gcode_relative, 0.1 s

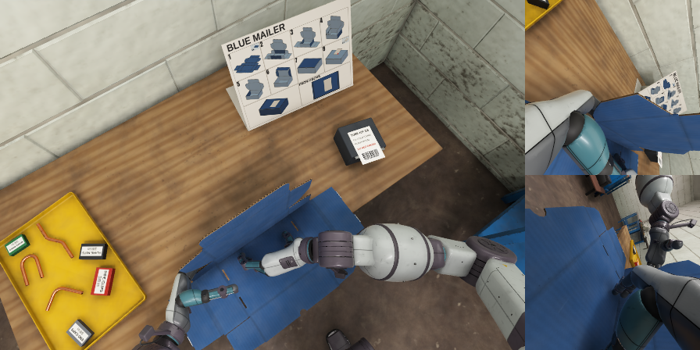R 569 -9 22, 58 2 -82, 3 100 4, 116, tips 22 -10 151, 30 123 155, 6 130 154. L 579 125 134, -7 -99 -7, -82 2 57, 119, tips 21 14 152, 30 -130 153, 5 -130 155. Base. Camera 483 57 978, 28 -18 -94, -56 -83 0

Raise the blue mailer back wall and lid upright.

T1 G91 G1 X0.0 Y0.0 Z0.0 A0.0 B0.0 C0.0 S112.8
T1 M100 (index) -0.9 -1.1 1.0
T2 G91 G1 X5.0 Y1.9 Z1.0 A-0.7 B1.3 C-0.1 S118.7
